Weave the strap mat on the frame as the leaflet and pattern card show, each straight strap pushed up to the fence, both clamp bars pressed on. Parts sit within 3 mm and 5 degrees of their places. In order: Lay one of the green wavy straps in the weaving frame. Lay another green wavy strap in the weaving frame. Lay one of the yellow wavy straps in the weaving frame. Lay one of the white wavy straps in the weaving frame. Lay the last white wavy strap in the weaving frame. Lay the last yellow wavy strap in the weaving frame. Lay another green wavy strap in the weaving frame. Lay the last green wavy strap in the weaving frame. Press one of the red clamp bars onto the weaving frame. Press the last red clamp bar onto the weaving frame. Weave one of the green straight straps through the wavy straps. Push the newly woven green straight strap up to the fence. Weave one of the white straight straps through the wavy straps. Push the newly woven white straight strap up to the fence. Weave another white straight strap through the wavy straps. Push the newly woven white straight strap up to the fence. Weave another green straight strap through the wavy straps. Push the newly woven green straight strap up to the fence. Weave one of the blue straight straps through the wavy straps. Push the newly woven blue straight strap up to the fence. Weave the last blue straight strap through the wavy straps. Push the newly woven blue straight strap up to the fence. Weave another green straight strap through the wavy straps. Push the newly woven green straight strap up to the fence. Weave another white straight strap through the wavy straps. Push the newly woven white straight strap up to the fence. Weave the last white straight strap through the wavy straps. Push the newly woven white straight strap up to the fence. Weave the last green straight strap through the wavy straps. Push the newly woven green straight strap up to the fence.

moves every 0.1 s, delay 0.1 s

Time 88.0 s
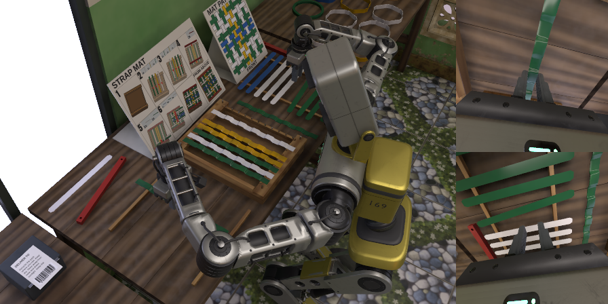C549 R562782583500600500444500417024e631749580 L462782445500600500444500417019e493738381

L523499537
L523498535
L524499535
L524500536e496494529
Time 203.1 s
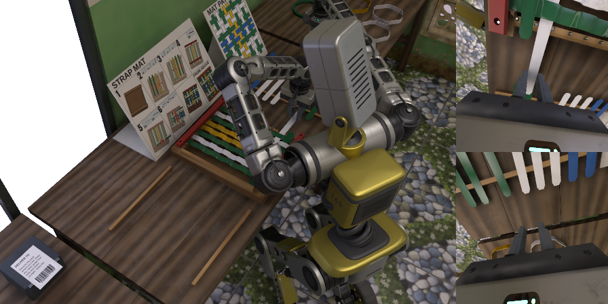C549 R586780635500600500418500557025e608737567 L557790540499600499417500556018e502709501

L497500495
L496500495
L496500495
L497500495
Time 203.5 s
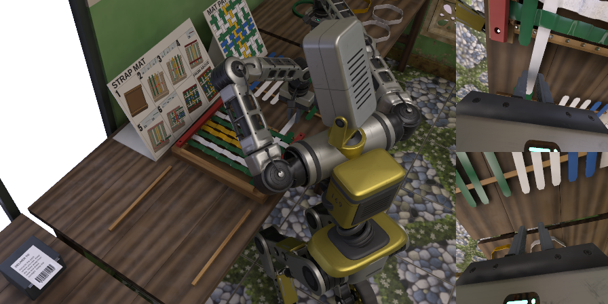C549 R586780635500600500418500557025e608737567 L556790538499600499417500556018e500709500

L497500495
L497500495e498496496
L497500496e498496496
L497501496e497498497
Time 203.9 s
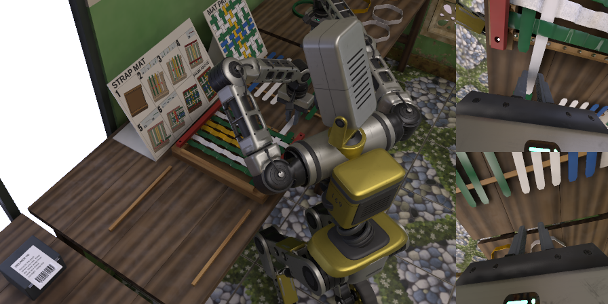C549 R586780635500600500418500557025e608737567 L554790535499600499417500556018e499708499

L496501495
L497500495
L497500495
L497500495
